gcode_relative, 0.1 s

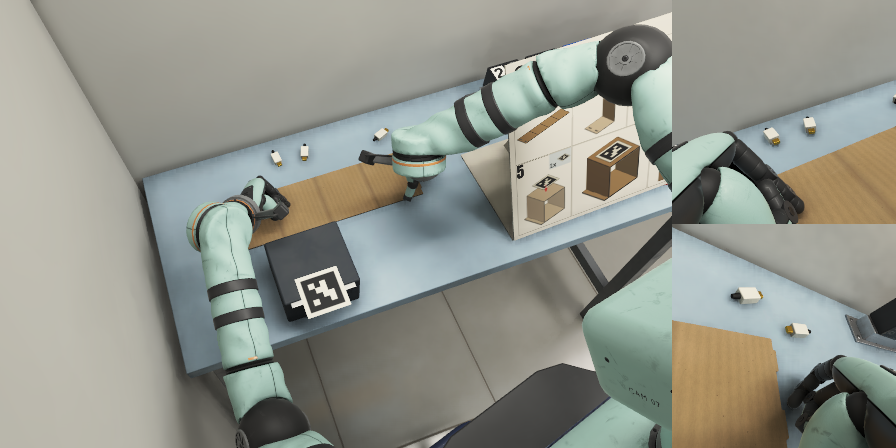R 554 -144 2, -8 15 -98, 49 -85 -17, 24, tips 13 14 90, 13 65 91, 5 36 63. L 647 69 13, -16 -55 -82, -97 25 1, 0, tips 18 -37 67, 15 -40 104, 5 -37 63. Base. Camera 150 275 872, 42 -26 -87, -56 -83 -2

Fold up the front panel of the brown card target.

T1 G91 G1 X1.3 Y0.5 Z-1.2 A0.0 B0.0 C0.0 S24.7
T2 M100 (index) -0.9 -0.7 0.9
